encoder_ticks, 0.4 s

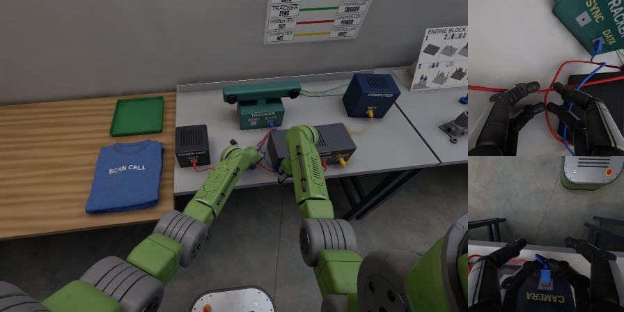R joints 7 -7 57 42 31 -111 -67, 513 -278 896, 0 -9 -100, -9 99 -9, 59, tips 18 -38 147, 18 38 147, -18 8 142, -18 -10 144. L joints -31 23 17 39 18 -46 156, 638 -151 880, 52 -38 -77, 28 -77 57, 20, tips 18 18 146, 18 -18 146, -18 -8 144, -18 9 144. Torso joints 838. Base. Head -6 55. Camera 104 -9 1674, 57 -6 -82, -11 -99 0
2133,1964,2693,2530,2398,787,1290,59,18,-38,147,18,38,147,-18,8,142,-18,-10,144,1700,2313,2241,2494,2253,1521,3819,20,18,18,146,18,-18,146,-18,-8,144,-18,9,144,838,0,0,2048,1979,2673

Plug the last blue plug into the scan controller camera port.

2132,1978,2684,2522,2396,794,1289,60,18,-38,147,18,38,147,-18,-6,136,-18,7,136,1700,2314,2240,2494,2253,1522,3819,20,18,18,146,18,-18,146,-18,7,136,-18,-6,136,838,0,0,2048,1979,2672
